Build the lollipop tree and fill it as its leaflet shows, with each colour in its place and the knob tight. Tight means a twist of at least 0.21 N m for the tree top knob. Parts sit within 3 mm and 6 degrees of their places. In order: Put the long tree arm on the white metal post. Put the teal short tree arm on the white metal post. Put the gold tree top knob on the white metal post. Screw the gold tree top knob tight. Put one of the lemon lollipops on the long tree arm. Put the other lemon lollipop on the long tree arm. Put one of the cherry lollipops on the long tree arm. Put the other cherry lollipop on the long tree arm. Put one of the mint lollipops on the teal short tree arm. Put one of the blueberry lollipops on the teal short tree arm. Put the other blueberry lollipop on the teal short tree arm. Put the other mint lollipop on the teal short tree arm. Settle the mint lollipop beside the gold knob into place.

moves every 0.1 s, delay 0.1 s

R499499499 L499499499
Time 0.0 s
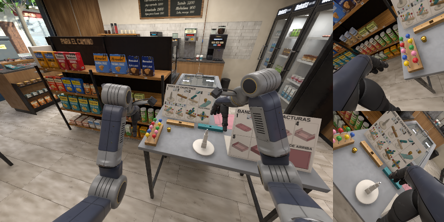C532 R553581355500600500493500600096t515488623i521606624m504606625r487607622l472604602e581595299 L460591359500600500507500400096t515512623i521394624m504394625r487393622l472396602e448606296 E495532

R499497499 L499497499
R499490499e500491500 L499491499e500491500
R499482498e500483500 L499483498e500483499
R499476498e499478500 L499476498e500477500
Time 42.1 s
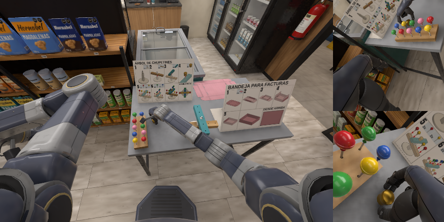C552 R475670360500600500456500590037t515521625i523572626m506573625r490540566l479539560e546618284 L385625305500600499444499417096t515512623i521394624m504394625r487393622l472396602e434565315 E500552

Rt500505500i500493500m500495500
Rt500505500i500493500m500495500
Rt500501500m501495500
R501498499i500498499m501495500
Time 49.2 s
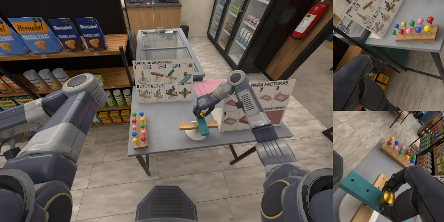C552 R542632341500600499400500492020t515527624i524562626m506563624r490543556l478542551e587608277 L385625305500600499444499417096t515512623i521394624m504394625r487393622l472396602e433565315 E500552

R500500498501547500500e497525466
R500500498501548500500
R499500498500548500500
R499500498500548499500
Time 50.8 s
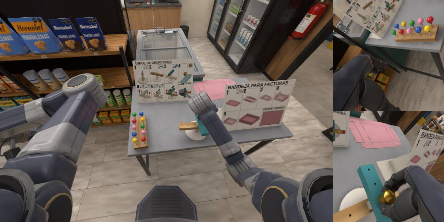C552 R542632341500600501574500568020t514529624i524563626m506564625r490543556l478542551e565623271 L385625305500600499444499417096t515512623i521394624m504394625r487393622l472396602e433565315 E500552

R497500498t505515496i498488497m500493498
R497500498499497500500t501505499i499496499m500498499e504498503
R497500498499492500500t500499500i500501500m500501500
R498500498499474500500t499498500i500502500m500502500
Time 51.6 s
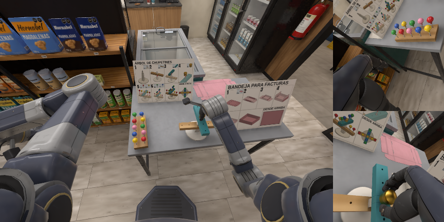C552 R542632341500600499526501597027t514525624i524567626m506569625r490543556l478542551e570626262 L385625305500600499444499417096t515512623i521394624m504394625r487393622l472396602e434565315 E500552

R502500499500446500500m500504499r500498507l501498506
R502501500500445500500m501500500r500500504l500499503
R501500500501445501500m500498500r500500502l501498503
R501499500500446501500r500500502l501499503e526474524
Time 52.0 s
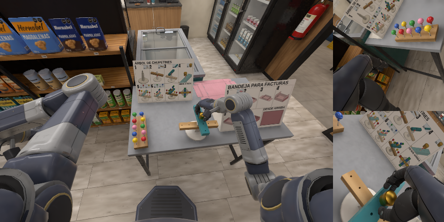C552 R542632341501600499448501585038t514521624i524574625m506575625r490541562l478540556e579623260 L385624305500600499444499417096t515512623i521394624m504394625r487393622l472396602e434564315 E500552

R501499499500446501500
R501499499500446500500r500500502
R500499500500446500500r500500502
R500499500499446500500l500500501
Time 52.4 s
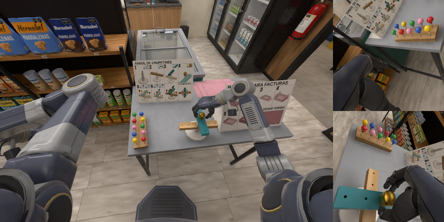C552 R542632341501600500402501521038t515520624i524574625m506573625r490541564l479539559e588611272 L385625305500600499444499417096t515512623i521394624m504394625r487393622l472396602e433565315 E500552

R500499500499446501500e500457544
R500499499500446501500e502446543
R501499499501447500500e495442541
R500499499500447500500e484443538
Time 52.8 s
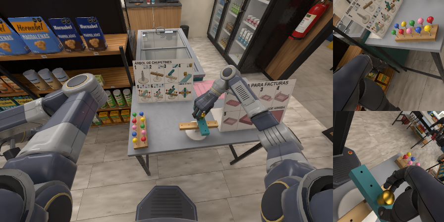C552 R542632340500600500418500443038t515520624i524574625m506573625r490541566l479539560e589593290 L385625305500600499444499417096t515512623i521394624m504394625r487393622l472396602e434565315 E500552

R499498499500451500500e478450532
R500495500500469501500e484466519
R501493499e493481509
R501496498500499500500e499493501
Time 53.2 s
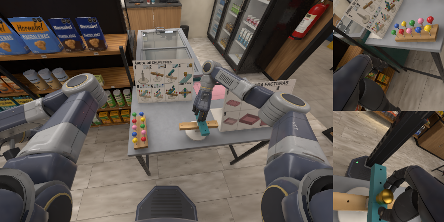C552 R542631341500600500471500404038t515520624i524574625m506573625r490541566l479539560e583572303 L385625305500600499444499417096t515512623i521394624m504394625r487393622l472396602e434565315 E500552

hold
R501500499
hold
hold
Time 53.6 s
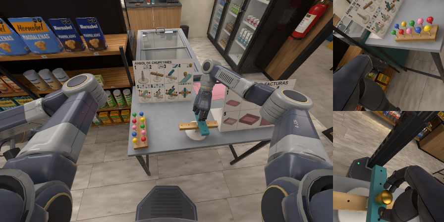C552 R542630341500600500472500404038t515520624i524574625m506573625r490541566l479539560e583570303 L385625305500600499444499417096t515512623i521394624m504394625r487393622l472396602e433565315 E500552

R500499498500501500500t500503500i500496500m500496500
R501499498500503500500t500504500i500495500m500495500
R502500499500506500500i500495500m500495500
R501500499500512500500t500504500i500495500m500495500
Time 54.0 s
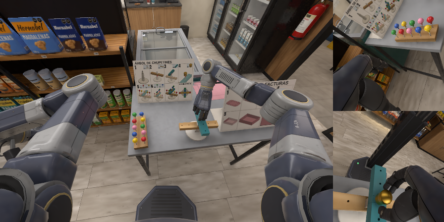C552 R542630341500600500470500405032t515523624i524570625m506570625r490541566l479539560e583571303 L385625305500600499444499417096t515512623i521394624m504394625r487393622l472396602e434565315 E500552

R501500499501527500500i500495500m500495500
R501500499501543500500t500503500i499500500m500495500e529510479
R501500498500550500500t501502500i499497499m500498499
R501500498500551500500t502511498i499493498m500495498r500500498l500501498e535513465
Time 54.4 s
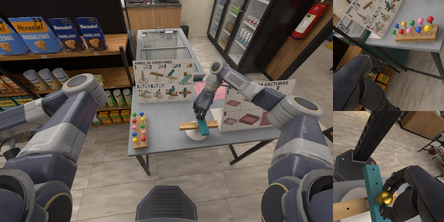C552 R542630341501600500436501423027t514525624i524568626m506566626r490541566l479539560e591574297 L385625305500600499444499417096t515512623i521394624m504394625r487393622l472396602e434565315 E500552

R501500498501551501500t503519495i499489497m500492496r500500497l501500497
R501500498501551501500t504521493m500491496l501500497e531509459
R501500498500551501500t504522493i498489497m500490496r500500497l501500497
R500500497500550500500t504521494r500500497
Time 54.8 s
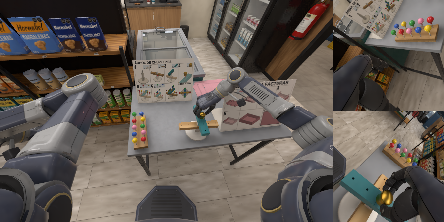C552 R542630341501600500401501490024t513527624i524566625m506565625r490541563l479539557e605578280 L385624305500600499444499417096t515512623i521394624m504394625r487393622l472396602e433564315 E500552

R499500497500547500500i498488497l500500498e517496471
R499500497500543500500r500500497l500500498
R499500497500540500500e509494485
R499500497500538500500t506521494r500501497l500501498
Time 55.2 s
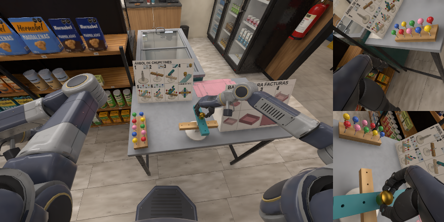C552 R542630341501600499418501557024t513527624i524566625m506565625r490541560l479539554e613577267 L385625305500600499444499417096t515512623i521394624m504394625r487393622l472396602e433565315 E500552

R498501496500538500500
R498501496500539500500e494512505
R497501497500541500500r499501498l500501499
R497501497500544499500
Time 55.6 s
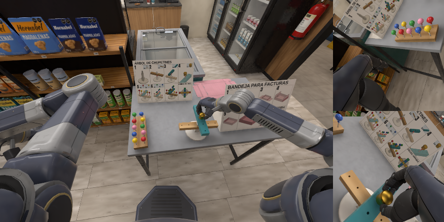C552 R542630341499600499470501595024t513527624i524566626m506565625r490541557l479540552e612581267 L385624305500600499444499417096t515512623i521394624m504394625r487393622l472396602e433564315 E500552

R497501497500547499500
R497501498500550499500e467519539
R497501498500551499500
R497500498500541499500
